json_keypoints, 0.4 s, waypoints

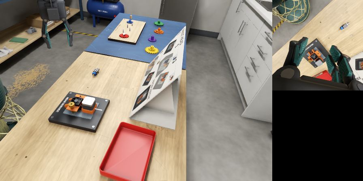R 525 208 252, 0 0 -100, 69 73 0, 62. Camera 1025 -255 573, -26 71 -65, 91 41 8
{"arm": {"points": [525.3, 207.6, 372.2, 496.7, 178.1, 252.2, 553.0, 237.6, 252.1]}}

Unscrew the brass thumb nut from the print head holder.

{"arm": {"points": [551.9, 180.2, 359.7, 520.0, 165.7, 239.6, 584.0, 195.5, 239.8]}}
